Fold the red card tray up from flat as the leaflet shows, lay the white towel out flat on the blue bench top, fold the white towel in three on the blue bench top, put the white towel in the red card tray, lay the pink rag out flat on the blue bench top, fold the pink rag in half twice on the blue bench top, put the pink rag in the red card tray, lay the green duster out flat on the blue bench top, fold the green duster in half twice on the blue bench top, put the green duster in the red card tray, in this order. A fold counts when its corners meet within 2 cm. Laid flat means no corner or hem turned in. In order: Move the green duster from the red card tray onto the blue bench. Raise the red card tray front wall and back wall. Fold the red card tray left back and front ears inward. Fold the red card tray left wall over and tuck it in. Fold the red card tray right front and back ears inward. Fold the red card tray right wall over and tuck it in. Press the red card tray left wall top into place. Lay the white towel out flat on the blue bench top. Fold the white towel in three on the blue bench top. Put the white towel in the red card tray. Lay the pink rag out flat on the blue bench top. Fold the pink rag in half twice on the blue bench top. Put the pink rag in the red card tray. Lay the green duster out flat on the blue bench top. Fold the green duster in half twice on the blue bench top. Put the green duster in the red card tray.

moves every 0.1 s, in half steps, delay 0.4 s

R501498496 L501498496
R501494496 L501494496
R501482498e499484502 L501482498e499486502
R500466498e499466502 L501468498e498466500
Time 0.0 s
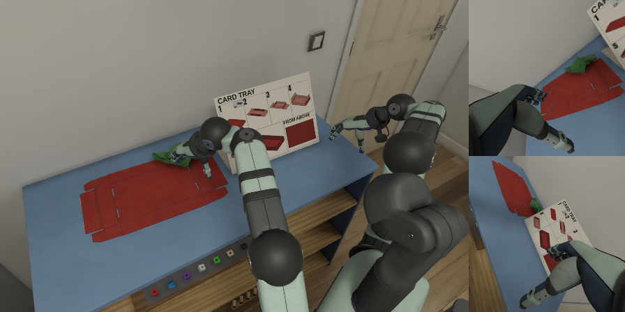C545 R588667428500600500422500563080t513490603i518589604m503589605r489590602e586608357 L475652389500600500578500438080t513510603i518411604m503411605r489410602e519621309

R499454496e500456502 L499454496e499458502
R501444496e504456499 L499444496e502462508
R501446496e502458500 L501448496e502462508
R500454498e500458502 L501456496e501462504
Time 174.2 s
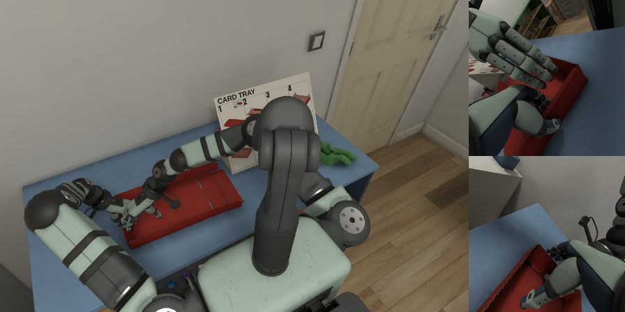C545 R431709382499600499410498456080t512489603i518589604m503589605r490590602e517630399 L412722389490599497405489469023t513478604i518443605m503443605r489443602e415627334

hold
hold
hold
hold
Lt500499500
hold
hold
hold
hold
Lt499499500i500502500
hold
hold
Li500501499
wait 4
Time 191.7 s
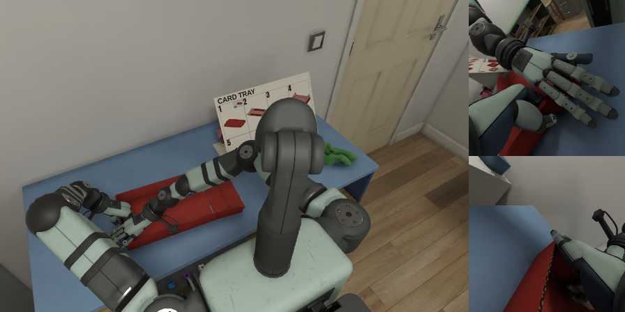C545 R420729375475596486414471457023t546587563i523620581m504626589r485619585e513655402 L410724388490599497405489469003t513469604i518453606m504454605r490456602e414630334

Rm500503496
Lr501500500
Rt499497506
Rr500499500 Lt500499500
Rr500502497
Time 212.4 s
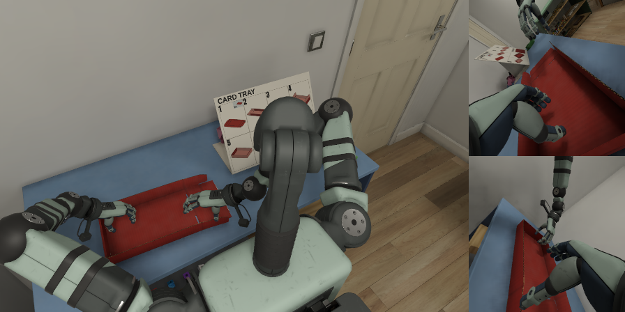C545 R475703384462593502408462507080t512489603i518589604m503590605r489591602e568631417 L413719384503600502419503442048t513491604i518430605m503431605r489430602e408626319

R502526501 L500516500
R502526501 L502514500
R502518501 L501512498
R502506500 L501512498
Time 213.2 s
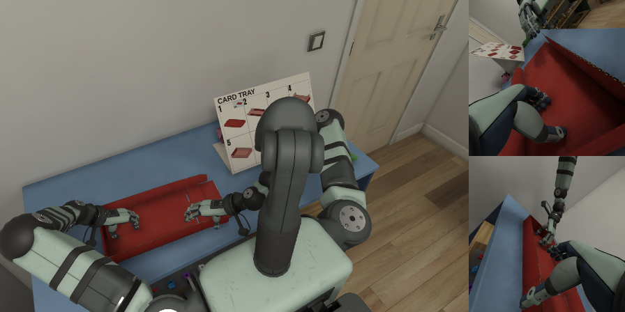C545 R476713384462593503408462507080t512489603i518589604m503590605r489591602e566641420 L413726384502600502418502442050t513493604i518430605m503431605r489430602e407631322

R503502503 Lt498496500
R514508515
R521514526
R516510529
R502504532 Lt498496500
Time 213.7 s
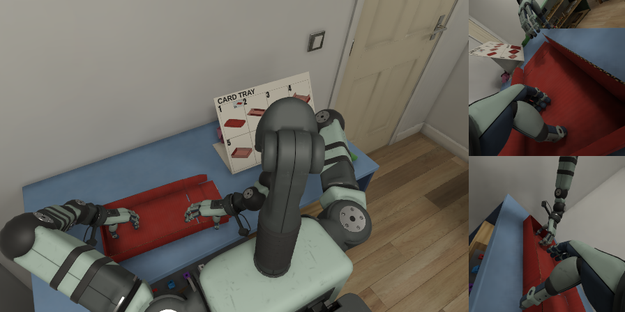C545 R476713385462593502408462507080t512489603i518589604m503590605r489591602e567642420 L413726384501600502418502442050t514493605i518430605m503431605r489430602e407630322

R488500536500498500500
R479500540500496500500 Lt497495500
R470500536500494500500e488498501 Lt497495500
R465498532500494500500 Lt497495500
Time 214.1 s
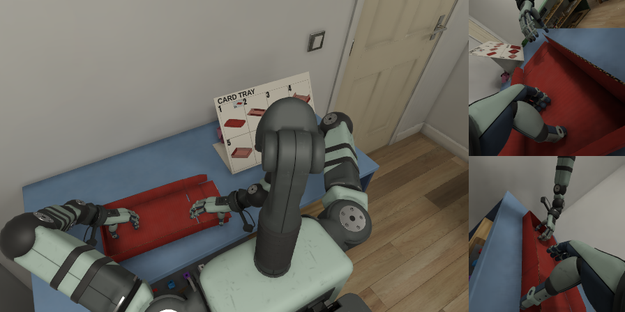C545 R479715391462592502408462506080t512489603i518589604m503590605r489591602e573643419 L413726384501600501418502442050t513493604i518430605m503431605r489430602e407630322

R459498525500494500500 Lt497494500
R455498518
R452500506500496500500
R449500494500494500500
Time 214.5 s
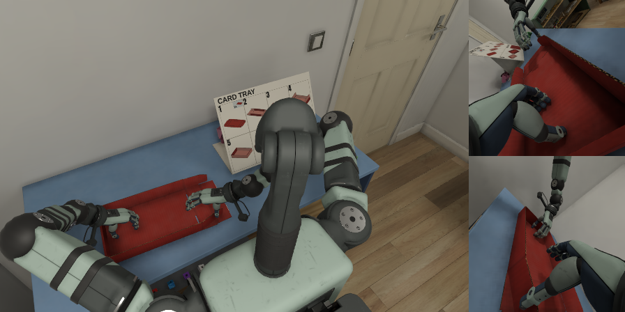C545 R473715399462592501408462503080t513489603i518589604m503590605r489591602e571643419 L413726384501600501418502442049t513492604i518430605m503431605r489430602e407631322

R451498485500494500500 Lt497494500
R453496479500494500500
R463498474500494500500 Lt497493500
R472500472502496501500t500501500
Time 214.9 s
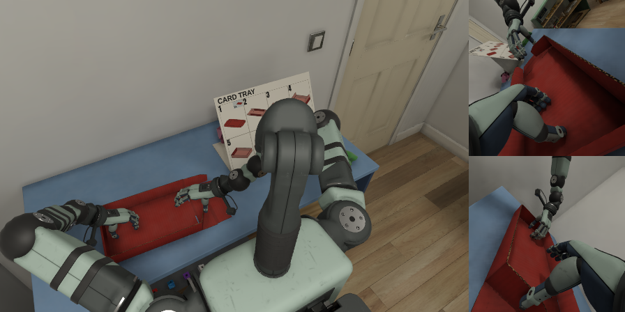C545 R462715400462593499407462499080t512489603i518589604m503590605r489591602e561642420 L412726384501600501419502442049t513492604i518430605m503431605r489430602e407630322

R480502470500496502500
R484502469500494500500e479510499 Lt496493500
R489500472500494500500
R494498477500496500500t501500500
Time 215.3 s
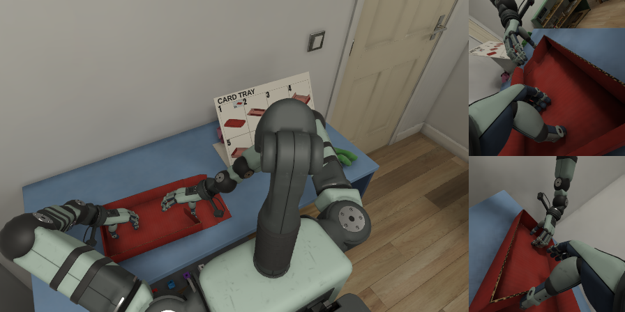C545 R454714395462593498408462495080t512489603i518589604m503590605r489591602e552642419 L412726384501600501419502442048t513492604i518430605m503431605r489430602e407630322

R500500485
R501500496500498500500
hold
hold
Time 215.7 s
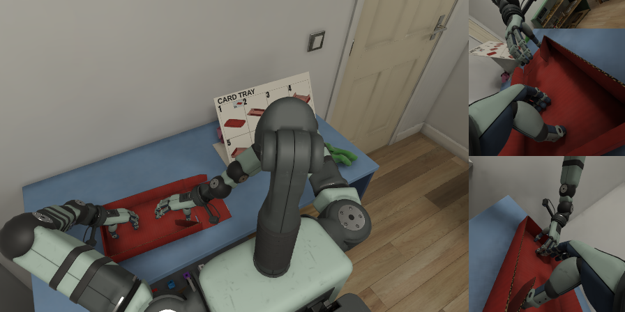C545 R451715389462593497408462492080t512490603i518589604m503590605r489591602e548643418 L412726384501600501419502442048t513491605i518430605m503431605r489430602e407630322

hold
hold
R498500500
R499502502
R499502502
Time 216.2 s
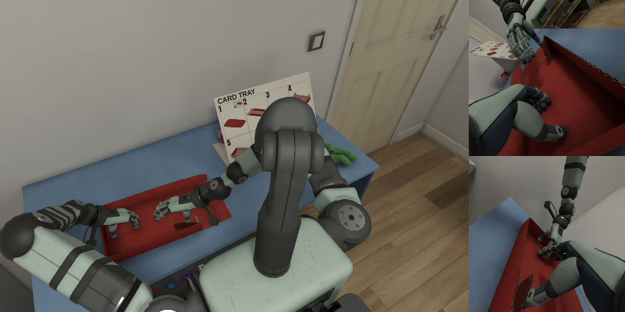C545 R451715388462593496408462491080t513490603i518589604m503590605r489591602e548643418 L412726384501600501419502442048t513491605i518430605m503431605r489430602e407630322

hold
hold
hold
R512498524
R525498549
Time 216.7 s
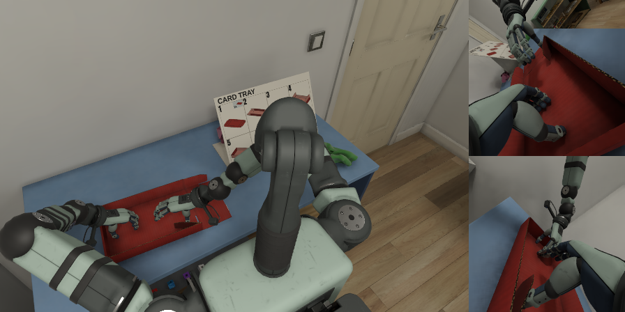C545 R451715389462593496408462491080t513490603i518589604m503590605r489591602e547643418 L412726384501600501419502442048t513491605i518430605m503431605r489430602e407630322

R538496552
R548494544
R550482529
R550470520
R540466537
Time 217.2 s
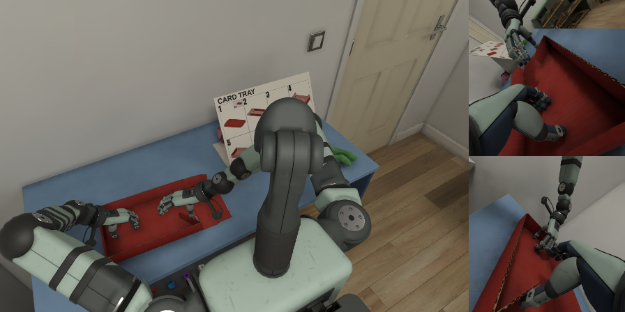C545 R456715397462593496408462491080t513490603i518589604m503590605r489591602e554642419 L412726384501600501419502442048t513491605i518430605m503431605r489430602e407630322

R527468559
R524472570e540494494
R519476574
R493486570500504500500
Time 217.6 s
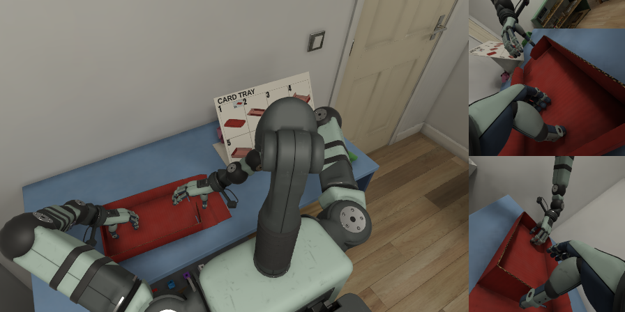C545 R466709403462592497408462491080t513490603i518589604m503590605r489591602e567638419 L412726384501600501419502442048t512491605i518430605m503431605r489430602e407630322

R467498566500508500500
R455502559500510500500 Lt497493499
R456498556500510500500
R456498556500508500500
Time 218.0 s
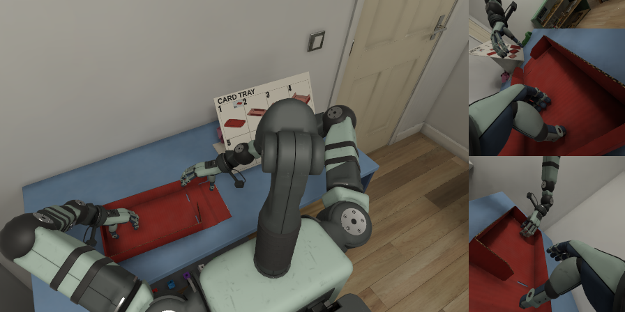C545 R469704419462592497408462492080t513490603i518589604m503590605r489591602e572637418 L413726384501600501419501442048t512492605i518430605m503431605r489430602e407630322

R457500558500508500500
R459502560500510500500
R462500555502508501500
R477498533500506502500
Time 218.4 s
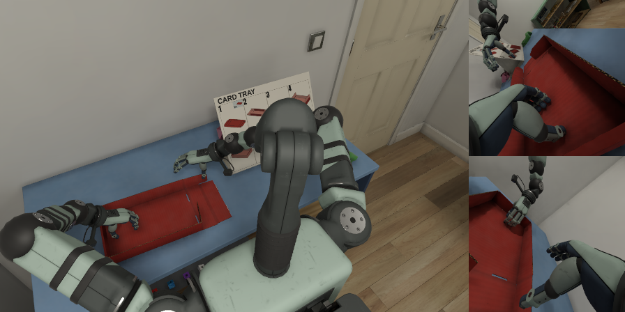C545 R459704432462593499407462498080t513490603i518589604m503590605r489591602e562638419 L412726384501600501419502442048t513491604i518430605m503431605r489430602e407630322

R492498510500502500500
hold
R502500500
Lt496493500
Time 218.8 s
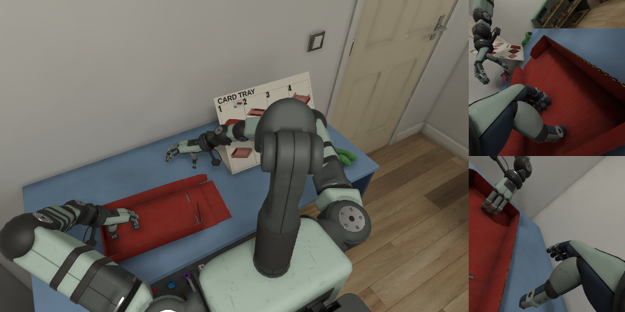C545 R451704443462592501408462503080t513490603i518589604m503590605r489591602e553641419 L412726384501600501419502442048t513491604i518430605m503431605r489430602e407630322

hold
hold
hold
Lt496493500
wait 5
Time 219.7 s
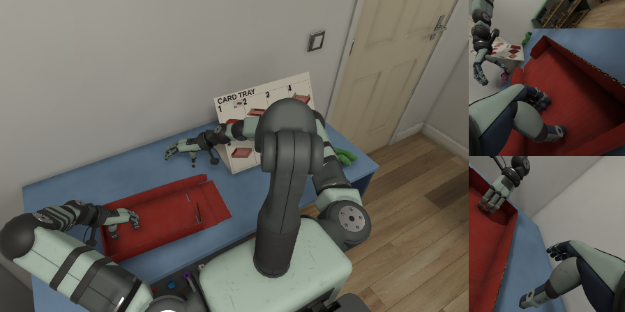C545 R451704443462593501408462503080t513490603i518589604m503590605r489591602e553641419 L412726384501600501419502442048t512491604i518430605m503431605r489430602e407630322

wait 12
R500516500
R501532498
R501538498
R500536498
R502530493e501524504
R509524487
R519512477500498500500
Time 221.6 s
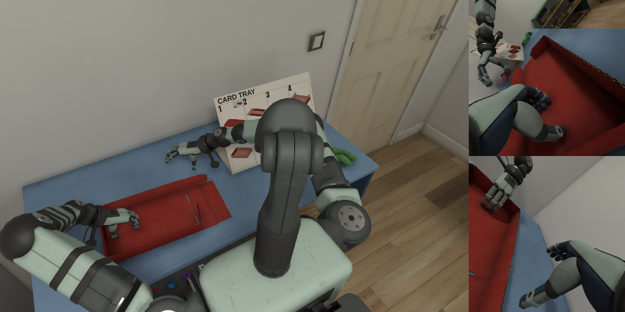C545 R452709443462593501407462503080t513490603i518589604m503590605r489591602e552644419 L412726384501600501419502442048t512491604i518430605m503431605r489430602e407630322

R526506463500496500500
R522500455500496500500 Lt497494500
R514500449500494500500
R503500446500494500500
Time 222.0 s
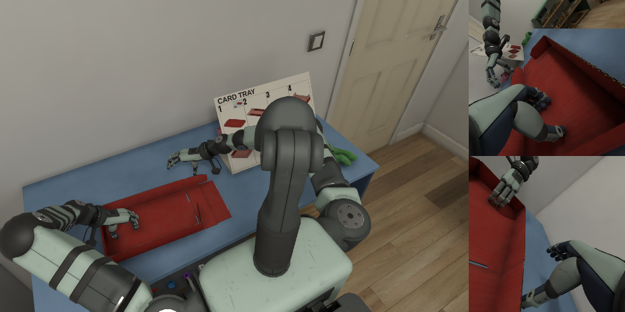C545 R453715440462593501407462503080t513490603i518589604m503590605r489591602e554647420 L412726384501600501419502442048t512491604i518430605m503431605r489430602e407630322

R493500448500494500500
R480498453500494500500t499500500
R470498456500494500500
R464500464500494500500
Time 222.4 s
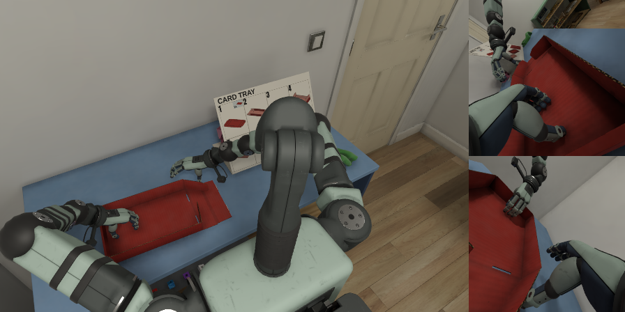C545 R457715429462592500408462499080t513490603i518589604m503590605r489591602e558645420 L412726384501600501419502442048t512491605i518430605m503431605r489430602e407630322

R460502473500494500500t501500500
R457500484500496500500 Lt498493500
R457500492500496500500
R458500498500494500500t501501500
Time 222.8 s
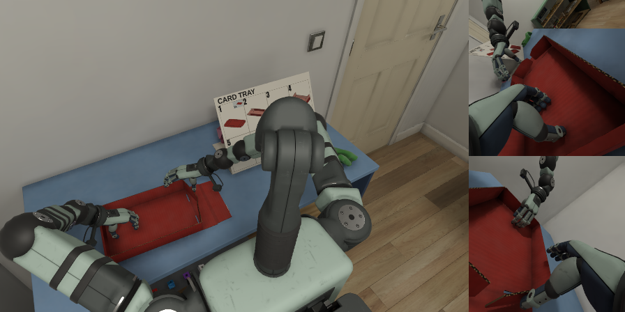C545 R451714420462592498408462495080t512489603i518589604m503590605r489591602e553644419 L412726384501600501419502442048t512491605i518430605m503431605r489430602e407630322

R464502503500494500500t501502500
R472502505500494500500
R479500505t500502500 Lt498494500
R489498505500498500500t500500501
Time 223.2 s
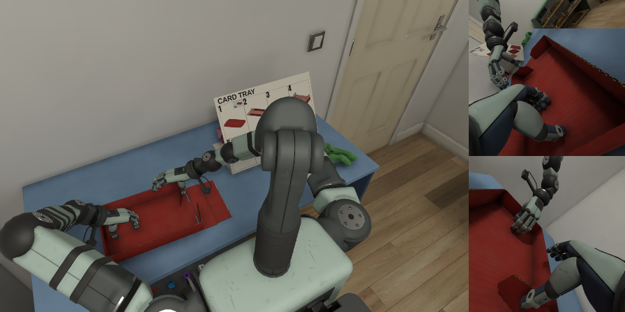C545 R441715417462593497408462491080t513489603i518589604m503590605r489591602e544645418 L412726384501600501419502442048t513491605i518430605m503431605r489430602e407630322

R497500503
Rt499499500
hold
hold
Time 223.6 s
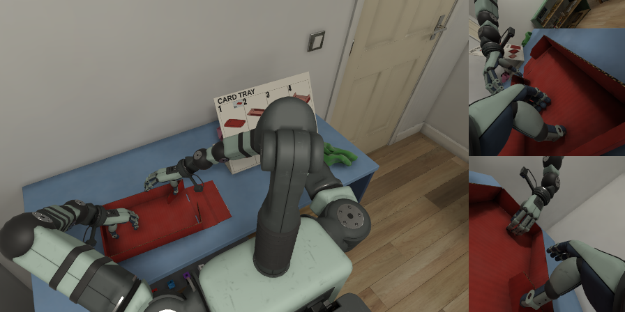C545 R436715418463593495408462488080t513491603i518589604m503590605r489591602e539647416 L412726384501600501419502442048t513491605i518430605m503431605r489430602e407630322

R528498495e527502510
R553496491
R565494498
R563494511
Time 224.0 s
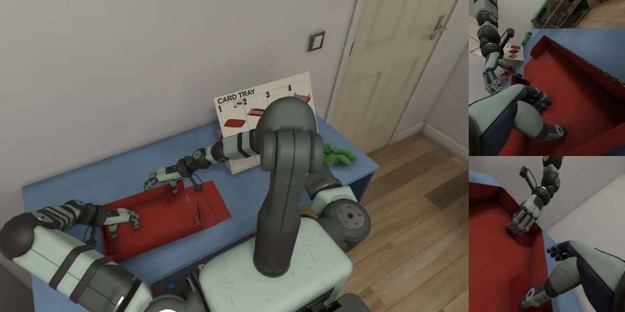C545 R436715418463593496408462488080t513490603i518589604m503590605r489591602e539647416 L412726384501600501419502442048t513491605i518430605m503431605r489430602e407630322

R556490525 Lt498495499
R553488530
R563492521499492496500
R578498507502484491500
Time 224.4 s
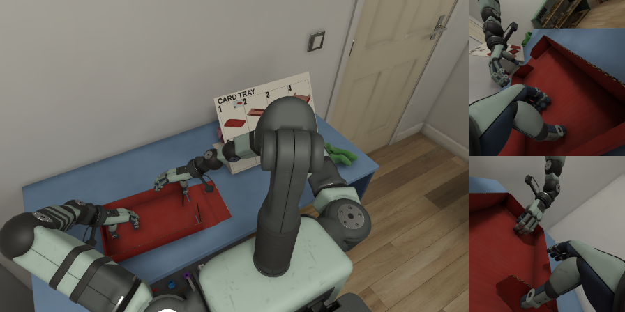C545 R449714418462593496408462488080t513490603i518589604m503590605r489591602e551644419 L412726384501600501419502442048t513491605i518430605m503431605r489430602e407630322

R585496501503480489500
R585496501501480487500
R577504495502480485500
R568512485506478482500e527482491
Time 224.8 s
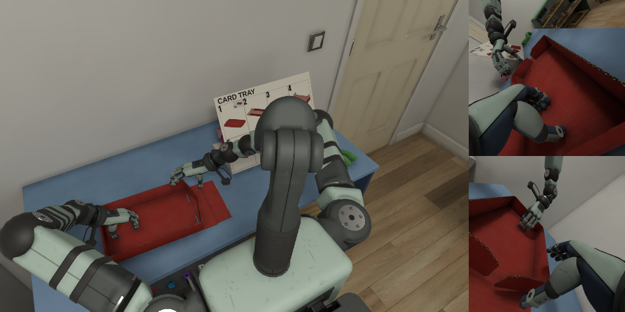C545 R463712422465594494408465482080t512490603i518589604m503590605r489591602e562640420 L412726384501600501419502442048t513491604i518430605m503431605r489430602e407630322

R565516480506476482500 Lt498494501
R563518478506478484500
R540512486503488489500
hold
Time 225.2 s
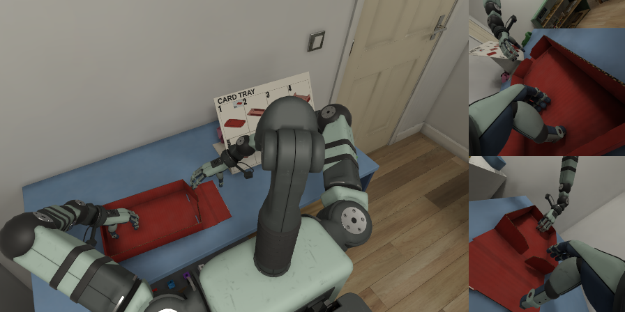C545 R481713421477597493409476467080t512490603i518589604m503590605r489591602e571635418 L412726384501600501418502442049t513492604i518430605m503431605r489430602e407630322

hold
hold
Lt498493500
hold
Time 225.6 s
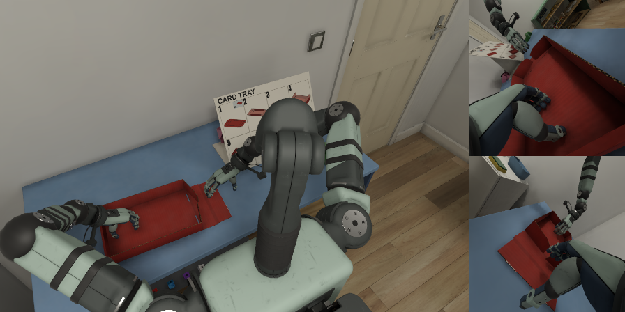C545 R490716418485599493411484457080t512490603i518589604m503590605r489591602e574632416 L412726384501600501418502442048t513492605i518430605m503431605r489430602e407630322

R498500499
hold
hold
Lt499493499
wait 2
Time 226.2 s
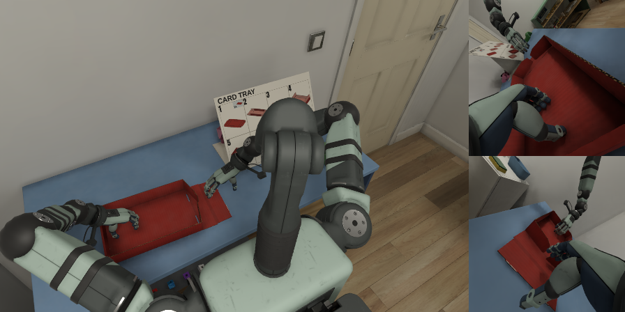C545 R489716418486599493411484457080t512490603i518589604m503590605r489591602e573632416 L412726384501600501419502442048t513491605i518430605m503431605r489430602e407630322

hold
Ri499501500m500497500r500499500
Ri497500500m500480498r500486501
Ri496500500m501457484r501463494
Ri496499500m502452463r502447471 Lt498494500
Rm502469463r502458456
Rm501488475
hold
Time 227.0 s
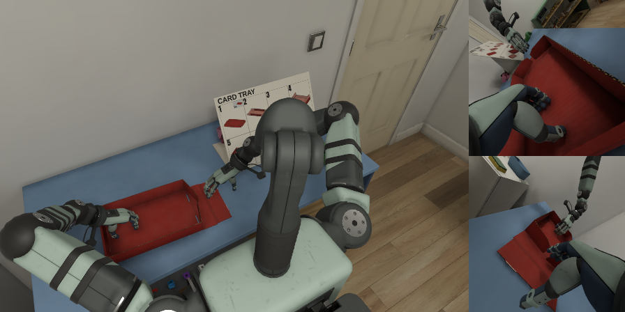C545 R489716418486599493411484457080t512490603i516589604m503578604r489583603e573632417 L412726384501600501418502442048t513491604i518430605m503431605r489430602e407630322

Rm500499495r501499494 Lt498494501
Rr500500496
Rr500501497
hold
